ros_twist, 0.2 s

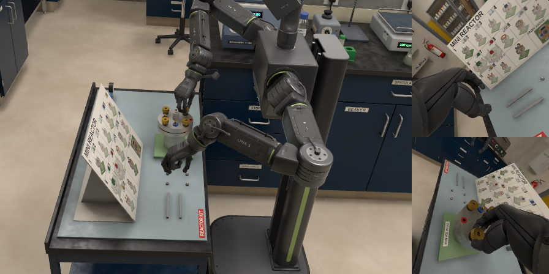R 376 -34 170, 0 -2 -100, 58 81 -1, 18, tips 11 21 104, 21 52 106, 5 53 105, -8 35 48, -18 34 43. L 409 372 206, 0 0 -100, -100 0 0, 33, tips 12 -17 104, 20 -62 106, 5 -62 105, -8 -34 55, -18 -33 50. Base. Camera 452 1534 1146, -8 -82 -57, -100 4 8

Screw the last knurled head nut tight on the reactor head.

right_twist: {linear: {x: 0.000, y: 0.002, z: 0.005}, angular: {x: 0.03, y: 0.01, z: -1.97}}
right_gripper: {position: 0.004}
right_thumb: {thumb_x: 0.000, thumb_y: 0.000, thumb_z: 0.000}
right_index: {index_x: -0.003, index_y: -0.005, index_z: 0.000}
right_middle: {middle_x: 0.000, middle_y: 0.000, middle_z: 0.000}
right_ring: {ring_x: 0.001, ring_y: 0.007, ring_z: -0.007}
right_little: {little_x: 0.000, little_y: 0.000, little_z: 0.000}
left_twist: {linear: {x: 0.000, y: 0.000, z: 0.000}, angular: {x: 0.00, y: 0.00, z: 0.00}}
left_gripper: {position: 0.032}
left_thumb: {thumb_x: 0.000, thumb_y: 0.000, thumb_z: 0.000}
left_index: {index_x: 0.000, index_y: 0.000, index_z: 0.000}
left_middle: {middle_x: 0.000, middle_y: 0.000, middle_z: 0.000}
left_ring: {ring_x: 0.000, ring_y: 0.000, ring_z: 0.000}
left_little: {little_x: 0.000, little_y: 0.000, little_z: 0.000}
cmd_vel: {linear: {x: 0.000, y: 0.000}, angular: {z: 0.00}}
